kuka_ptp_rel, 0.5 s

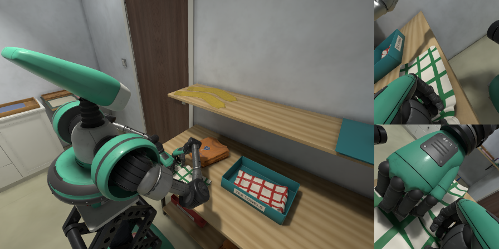R joints 42 22 -52 84 74 -75 -63, 429 8 15, 0 2 -100, -23 97 2, 22, tips 16 19 124, 21 57 124, 4 53 124, -12 51 122, -27 52 109. L joints 54 45 -84 116 65 -45 -18, 324 -1 15, 0 -1 -100, -9 100 -1, 12, tips 14 -23 123, 21 -50 123, 4 -50 124, -13 -49 122, -27 -51 109. Torso joints 279. Base. Camera -120 -588 786, 63 59 -51, 68 -74 -1

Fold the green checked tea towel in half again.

R: GRIP(0.0)
R: SET_thumb({thumb_x 1.7, thumb_y 18.1, thumb_z -6.6})
R: SET_index({index_x -0.9, index_y -11.1, index_z -3.8})
R: SET_middle({middle_x 0.8, middle_y -9.4, middle_z -2.4})
R: SET_ring({ring_x 0.0, ring_y -5.3, ring_z 0.0})
R: SET_little({little_x -0.1, little_y -3.8, little_z 0.4})
L: GRIP(0.0)
L: SET_thumb({thumb_x 1.4, thumb_y -13.4, thumb_z -5.1})
L: SET_index({index_x -1.0, index_y 10.2, index_z -2.8})
L: SET_middle({middle_x -0.1, middle_y 7.7, middle_z -1.6})
L: SET_ring({ring_x 0.7, ring_y 3.9, ring_z -1.6})
L: SET_little({little_x 0.1, little_y 2.6, little_z -0.1})
